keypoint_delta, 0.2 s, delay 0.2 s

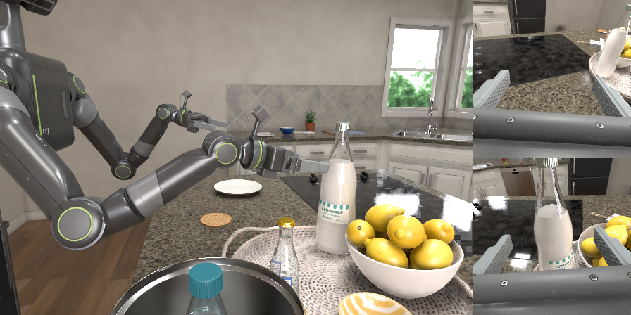R 160 149 660, 92 21 34, 35 0 -94, 108. L -68 111 1079, 94 21 -28, -29 0 -96, 110. Camera 1308, 0 21 98, 100 0 0

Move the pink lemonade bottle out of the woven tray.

R500505500 L500505501
